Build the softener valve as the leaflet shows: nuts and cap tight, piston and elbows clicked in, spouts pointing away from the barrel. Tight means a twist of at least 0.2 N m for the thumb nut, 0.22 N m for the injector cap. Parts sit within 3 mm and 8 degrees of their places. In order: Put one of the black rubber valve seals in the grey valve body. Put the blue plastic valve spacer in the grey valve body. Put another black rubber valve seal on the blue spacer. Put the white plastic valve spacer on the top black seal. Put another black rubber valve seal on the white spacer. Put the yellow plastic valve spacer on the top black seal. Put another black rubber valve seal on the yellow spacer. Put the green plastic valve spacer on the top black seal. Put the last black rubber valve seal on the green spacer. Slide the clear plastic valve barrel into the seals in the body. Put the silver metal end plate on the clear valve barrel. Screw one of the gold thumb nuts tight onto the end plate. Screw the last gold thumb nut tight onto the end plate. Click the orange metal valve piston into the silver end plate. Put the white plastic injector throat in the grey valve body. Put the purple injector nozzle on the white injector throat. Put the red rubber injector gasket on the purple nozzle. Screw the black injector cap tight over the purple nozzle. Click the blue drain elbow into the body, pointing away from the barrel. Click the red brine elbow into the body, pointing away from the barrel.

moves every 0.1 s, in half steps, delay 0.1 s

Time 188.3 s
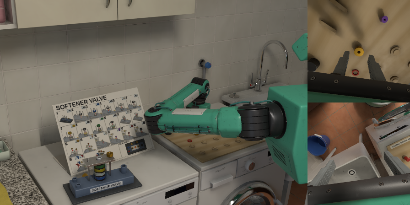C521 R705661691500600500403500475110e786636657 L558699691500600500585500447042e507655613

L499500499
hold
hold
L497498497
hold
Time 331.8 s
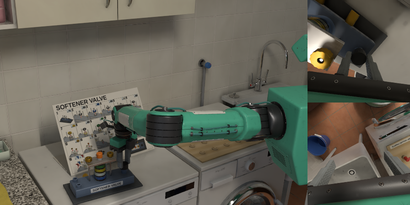C521 R705661691500600500403500475110e785637657 L474693586500600500561500579032e509612503

L504496498500502500500
L504496498500510500500
L504496498500518500500
L504496498500522500500
L504496498500524500500e499510499
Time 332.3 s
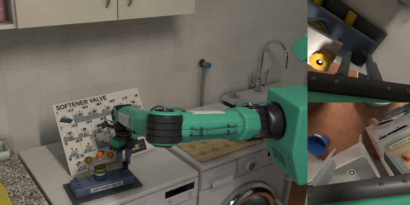C521 R705661691500600500403500475110e785637657 L474693586500600500566500575032e509612503

L504496498500524500500
L504496498500524500500
L504496498500524500500
L504496498500524500500
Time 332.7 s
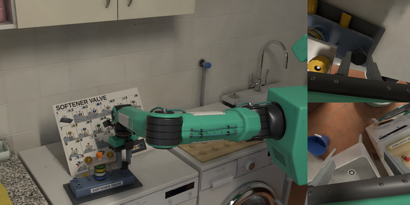C521 R705661691500600500403500475110e785637657 L474693586500600500578500562032e509613502

L504496498500524500500
L504496498500524500500
L504496498500524500500
L504496498500524500500
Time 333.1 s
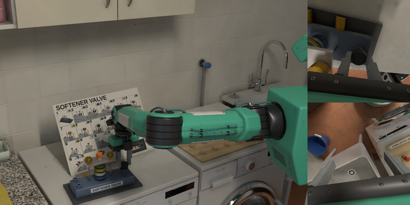C521 R705661691500600500403500475110e785637657 L474693586500600500587500549032e509613502

L504496498500524500500
L504496498500524500500
L504496498500524500500
L504496498501524501500
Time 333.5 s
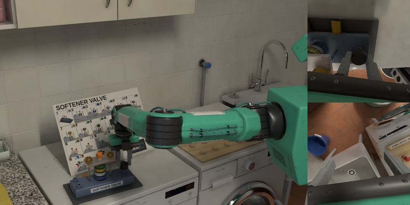C521 R705661691500600500403500475110e785637657 L474693586500600500595500531032e509613502

L504496498501524501500
L504496498500524500500e499508499
L504496498500518500500
L504496498500514500500
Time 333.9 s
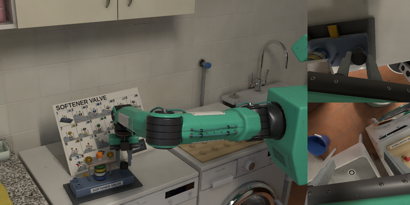C521 R705661691500600500403500475110e785637657 L474693586500600500599500515032e509613502

L504496498500512500500
L503496500500498500500
hold
hold
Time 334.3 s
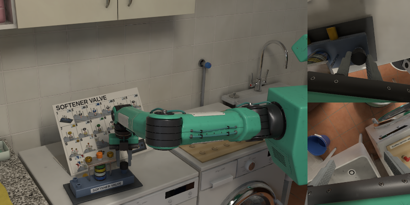C521 R705661691500600500403500475110e785637657 L474693586500600500599500511032e509614502

hold
hold
L503496497500498500514
L503496497500498500508
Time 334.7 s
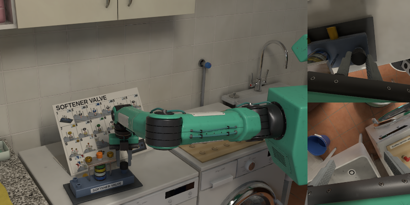C521 R705661691500600500403500475110e785637657 L474693586500600500599500512032e509614502

hold
hold
L501496499
L501484499
L506468503500502500500
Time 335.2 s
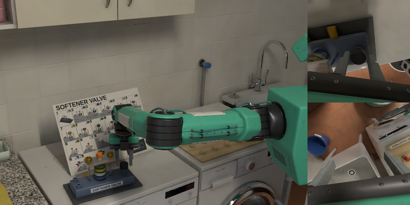C521 R705661691500600500403500475110e785637657 L474693586500600500599500513040e509614502

L525452520500508500500
L547444540500512500494
L566450558500516500500e480516522
L575464566500516500500e470524535
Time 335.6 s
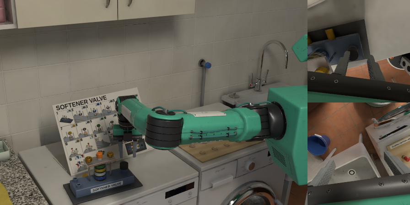C521 R705661691500600500403500475110e785637657 L479683591500600500600500508034e509613503

L578472571500516500500e464526548
L578480571500516500500e460528561
L581486571500516500500e458536570
L581488571500516500500
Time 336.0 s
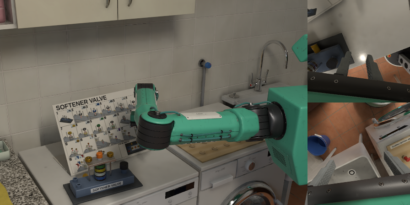C521 R705661691500600500403500475110e785637657 L496677606500600500600500495034e502619513

L580490573500516500500
L581494574500518500500
L581496574501518499500
L581498571501516499500
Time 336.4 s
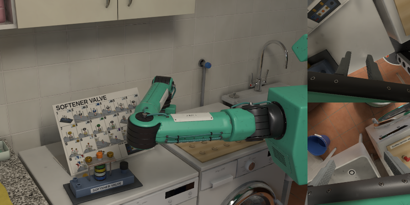C521 R705661691500600500403500475110e785637657 L513675623499600500599501483034e493628532

L581498571500516500500
L580500573500516500500
L581500574500516500500
L581502574500516500500e509536627
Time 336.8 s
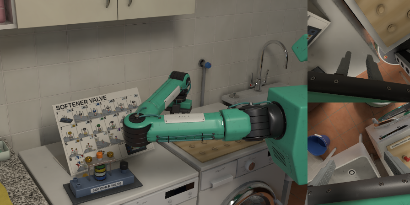C521 R705661691500600500403500475110e785637657 L531675639500600500596500471034e489640558

L580504573501518499500
L580504573503518500500e527514619
L580506573501516501500e531502615
L578506571500516500500e533486606
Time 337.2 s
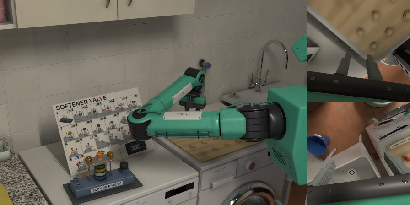C521 R705661691500600500403500475110e785637657 L549677656500600500591500459034e493646585

L580506573501516499500e539490600
L580506573501516499500e544486597
L578510571501516499500e551480595
L578510571503516500500e556492589
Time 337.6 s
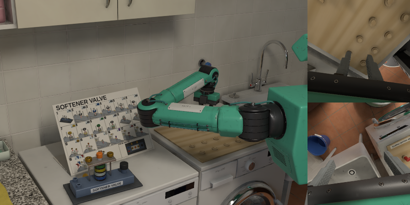C521 R705661691500600500403500475110e786637657 L566678672500600500585500448034e501643608

L578510571503516500500e563502588
L580512573501516499500
L577512573501516499500
L577512573501516499500
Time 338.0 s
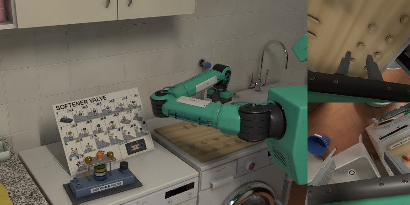C521 R705661691500600500403500475110e786637657 L584681688500600500578500438034e515642627

L575514572503516500500
L577516573503516500500
L577516573501516499500
L577518573501516499500
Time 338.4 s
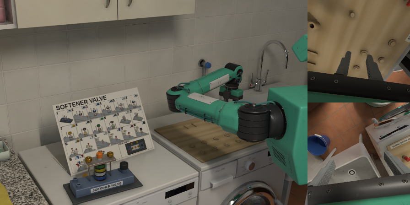C521 R705661691500600500403500475110e785637657 L601685704500600500570500429034e532642642

L575520572503518500500
L575520572503518500500
L570520569501516499500
L564522564501514499500
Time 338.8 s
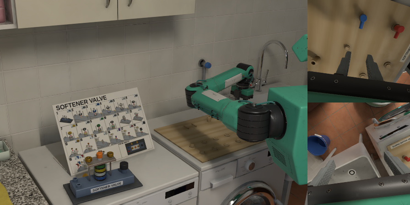C521 R706661691500600500403500475110e785637657 L619689720500600500560500420034e554642653

L546518547503510500500
L528512528503506500500
L510504512
hold
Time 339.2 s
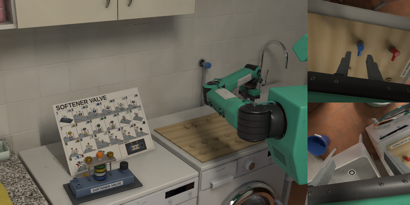C521 R706661691500600500403500475110e785637657 L630693731499600500553500415034e571642658

hold
hold
hold
hold
L496498496
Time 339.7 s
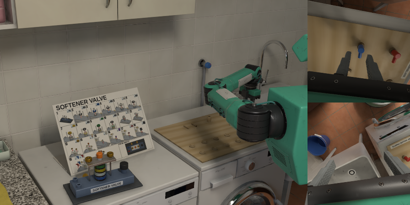C521 R705661691500600500403500475110e785637657 L630694732500600500553500415034e572642658

hold
hold
hold
L504508496
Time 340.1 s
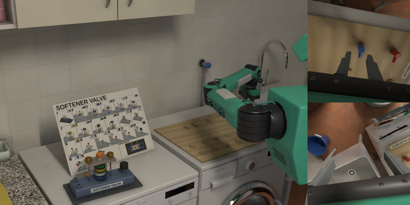C521 R705661691500600500403500475110e785637657 L630694732500600500553500415034e571642658

L510518492
L508534494500498500500
L504544496
L500538497
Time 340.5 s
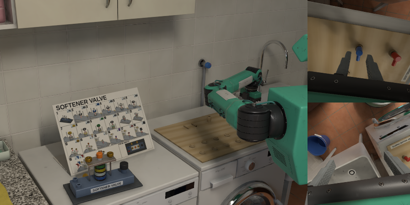C521 R706661691500600500403500475110e785637657 L632698731500600500554500416034e572644658

L497520497
L497508497
hold
hold
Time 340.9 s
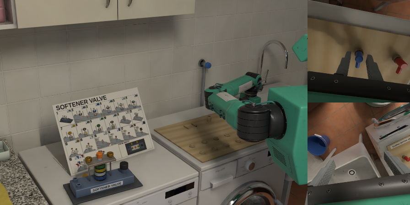C521 R705661691500600500403500475110e785637657 L632704731500600500554500416034e573647658

L500498497500500500473
hold
hold
hold
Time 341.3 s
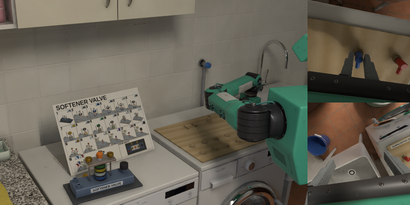C521 R705661691500600500403500475110e785637657 L632704731500600500554500416016e573647658

L498494496
L498482496
L496466496
L481444482
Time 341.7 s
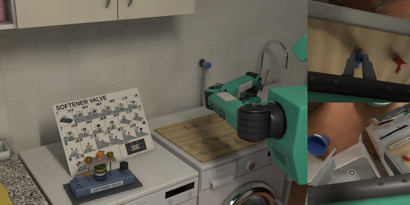C521 R705661691500600500403500475110e785637657 L632703731500600500554500416016e573646658

L462428468
L444428452
L431436442
L425446437499502499500
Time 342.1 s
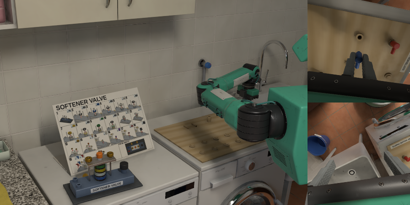C521 R705661691500600500403500475110e785637657 L625689725500600501554501416016e561641656

L422452434
L420458433
L418462430
L416466429497502500500
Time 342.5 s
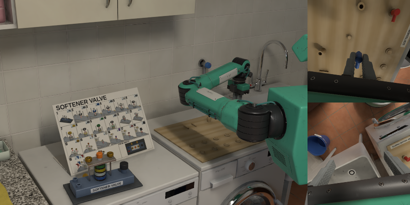C521 R705661691500600500403500475110e786637657 L610680714500600501553501415016e540637647

L418468430e420474443
L416470429e419468437
L416472429
L416476429
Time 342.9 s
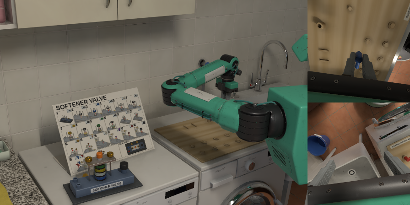C521 R705661691500600500403500475110e786637657 L590672697500600501553500415016e522633634

L415476430500502500500
L413476429
L415478427
L416480429
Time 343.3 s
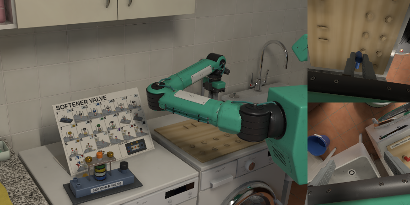C521 R705661691500600500403500475110e786637657 L574668685500600501552501415016e507632617

L415482430497502500500
L415484430
L416484429
L416484429
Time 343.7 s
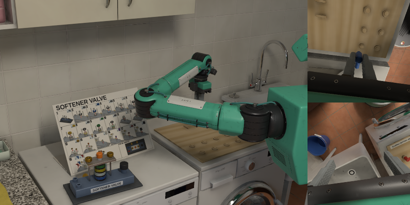C521 R705661691500600500403500475110e786637657 L553663668501600500551500414016e496631597

L416484429500502500500
L416488429e481494399
L416488432e486496400
L416488432e491500403
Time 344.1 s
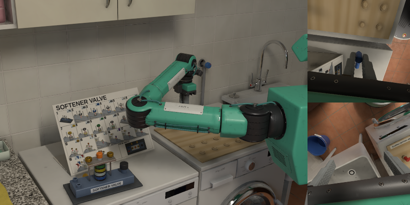C521 R705661691500600500403500475110e786637657 L534660653501600500550500414016e490631574

L418490430e497502405
L418492430499502501500e503500408
L418492430
L418492430
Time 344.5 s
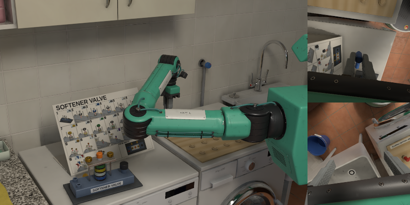C521 R705661691500600500403500475110e785637657 L516658638501600500550500413016e489631552

L418494430
L416496429501502501500
L416496432
L416496432
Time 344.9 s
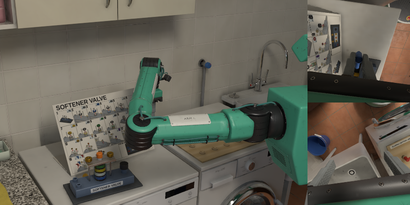C521 R705661691500600500403500475110e785637657 L497657623501600500549500413016e492631533

L418498430
L418500430
L418500430
L418502433499502501500e515502465
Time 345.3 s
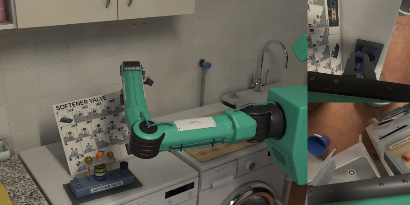C521 R705661691500600500403500475110e785637657 L481657610501600500549500413016e497630520

L418506433e514504470
L418508433e514502472
L418510430e512498478
L419512431500502503500e509498484
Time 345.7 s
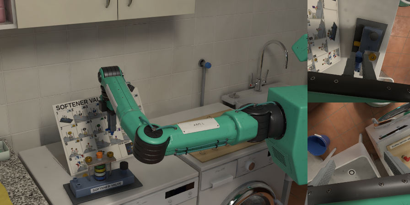C521 R705661691500600500403500475110e785637657 L460659593501600500548499412016e500630513

L419516431e505500488
L419524434
L421532436
L428546440
